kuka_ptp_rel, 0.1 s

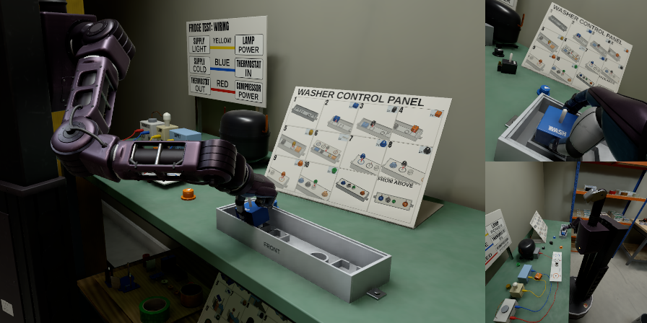R joints -50 22 79 86 102 -72 -49, 78 -548 50, 31 21 -93, 90 -38 21, 40, tips 13 13 104, 20 66 106, 6 64 105, -9 36 47, -18 35 43. Torso joints 709. Base. Camera -641 -969 380, 82 51 -26, 53 -85 0

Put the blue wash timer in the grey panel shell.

PTP_REL {A1 -0.05, A2 -0.41, A3 0.02, A4 0.37, A5 -0.02, A6 -0.01, A7 -0.04}
GRIP(25.0)
